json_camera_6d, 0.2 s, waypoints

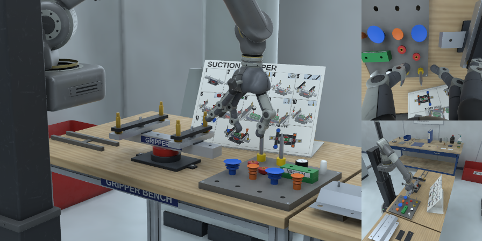R 191 18 1704, -3 97 26, -74 -19 65, 51, tips 0 -41 176, 30 120 161, 0 33 178, -30 125 157. Base. Camera 555, -1 -97 -24
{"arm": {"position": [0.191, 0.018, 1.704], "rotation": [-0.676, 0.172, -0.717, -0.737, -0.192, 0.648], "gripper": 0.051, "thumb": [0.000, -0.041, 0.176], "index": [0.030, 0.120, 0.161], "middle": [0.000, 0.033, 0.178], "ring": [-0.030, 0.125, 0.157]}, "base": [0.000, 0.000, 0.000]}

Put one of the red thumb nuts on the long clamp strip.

{"arm": {"position": [0.202, 0.054, 1.707], "rotation": [-0.680, 0.177, -0.711, -0.733, -0.190, 0.653], "gripper": 0.036, "thumb": [0.000, -0.036, 0.175], "index": [0.030, 0.124, 0.157], "middle": [0.000, 0.026, 0.177], "ring": [-0.030, 0.124, 0.158]}, "base": [0.000, 0.000, 0.000]}
